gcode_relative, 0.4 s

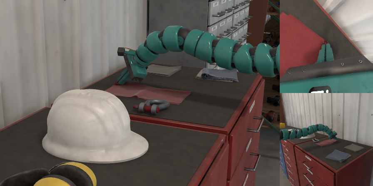R 533 -922 23, 34 -60 -72, -2 -77 64, 2. Camera 1074 579 458, -36 -89 -29, -93 38 1

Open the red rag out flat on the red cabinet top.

G91 G1 X-0.5 Y0.3 Z-0.7 A0.0 B0.0 C0.0 S24.3
